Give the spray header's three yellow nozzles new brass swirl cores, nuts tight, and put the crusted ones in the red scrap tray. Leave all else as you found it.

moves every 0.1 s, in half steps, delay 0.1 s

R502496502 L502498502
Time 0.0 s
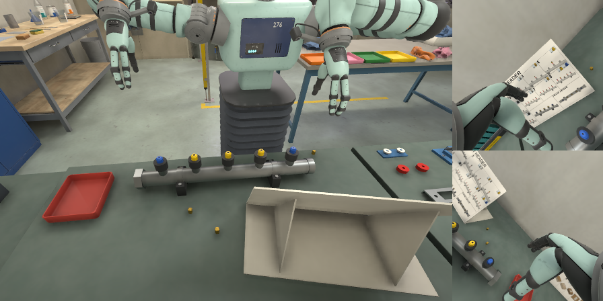C540 R444544375500600500511500401081t513490603i518589604m503590605e402518458 L560555365500600500488500599081t513510603i518411604m503410605e629521408

B502499495
B507497481
B513494464
L498498498 B518491449
B522490441
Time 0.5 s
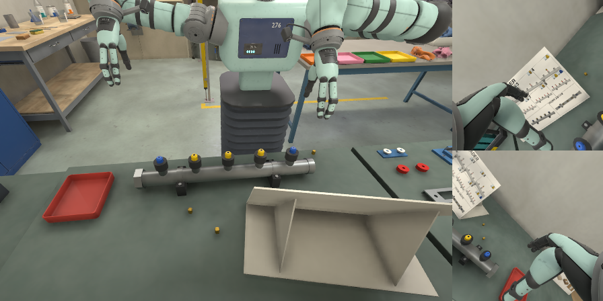C540 R432544379500600500501500400081t513490603i518589604m503590605e398517466 L546555358500600500498500600081t513510603i518411604m503410605e619521394

B523490439
B520490443
B516492454
B511495470
hold
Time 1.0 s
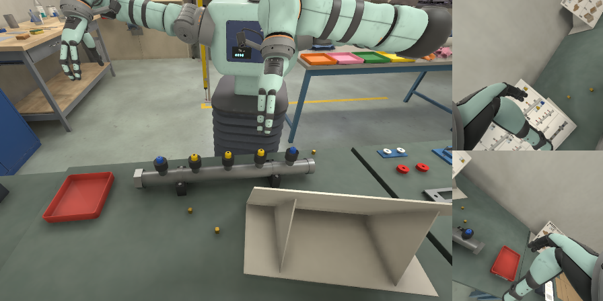C540 R410545389501600500483500401081t513490603i518589604m503590605e394518482 L518555347500600501517499599081t513510603i518411604m503410605e598520370

R509494506
hold
hold
hold
hold
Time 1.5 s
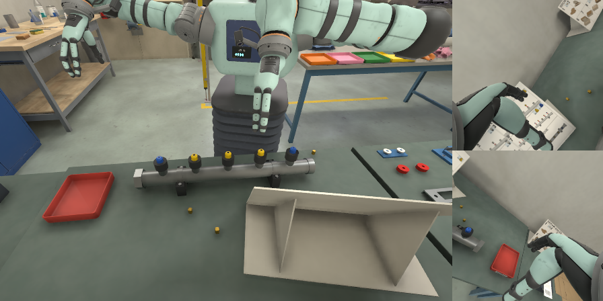C540 R411544390500600500483501402081t513490603i518589604m503590605e394518482 L519555348500600500517500599081t513510603i518411604m503410605e597521369

hold
hold
hold
hold
R502498502 L502500500
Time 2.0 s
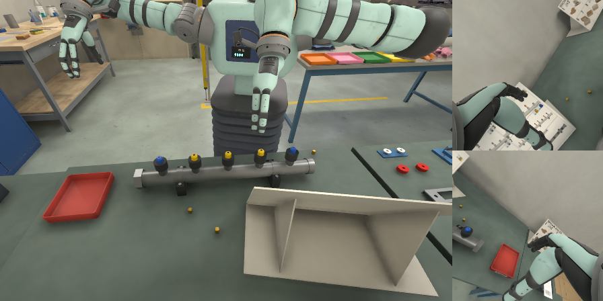C540 R411544390500600500483500401081t513490603i518589604m503590605e394518482 L519555348500600500517500599081t513510603i518411604m503410605e597520370

R502510500e500510498 L500512500e502486500
R502528498e501526496 L502530500e504478501
R502544500502500500500e499540496 L504542501502500500500e502492498
R502548500e500538498 L502546500e500500498
R502540500e502534502 L502540500e498502498
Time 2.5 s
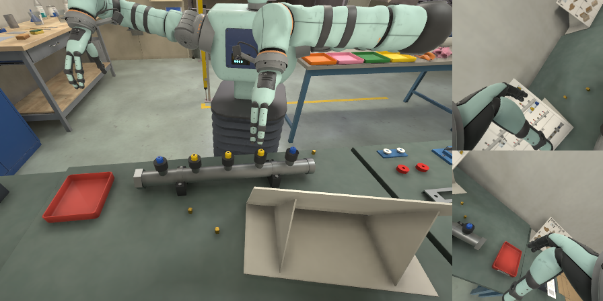C540 R410554389500600501483501401081t513490603i518589604m503590605e394525481 L518565347500600501517499599081t513510603i518411604m503410605e598518369

R503532505e502540500 L503532505e498504498
R503516507498500500500e500538500 L503514505498500500500e498496500
R503500505 L503498505e497488504
Le499488504
Re502490502
